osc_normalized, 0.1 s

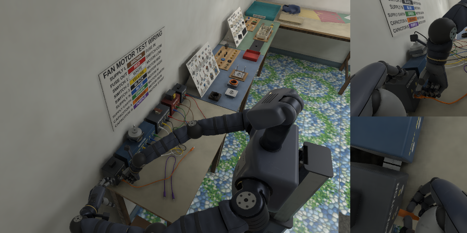R 679 122 44, 55 60 -58, -12 -63 -77, 1, tips 18 35 106, 19 56 109, 7 45 63, -10 43 56, -22 41 51. L 638 240 153, -16 -58 -80, -44 76 -47, 96, tips 15 12 123, 21 -106 124, 4 -106 125, -13 -107 122, -28 -104 102. Camera 189 613 1166, 25 -67 -70, -93 -36 1

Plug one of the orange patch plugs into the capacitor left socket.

[0.008, -0.003, 0.000, 0.000, 0.000, 0.000, 0.99, 0.000, 0.000, 0.000, 0.000, 0.000, 0.000, 0.000, 0.000, 0.000, 0.000, 0.000, 0.000, 0.000, 0.000, 0.000, 0.000, 0.000, 0.000, 0.000, 0.000, 0.000, -1.00, 0.000, 0.000, 0.000, 0.000, 0.000, 0.000, 0.000, 0.000, 0.000, 0.000, 0.000, 0.000, 0.000, 0.000, 0.000]
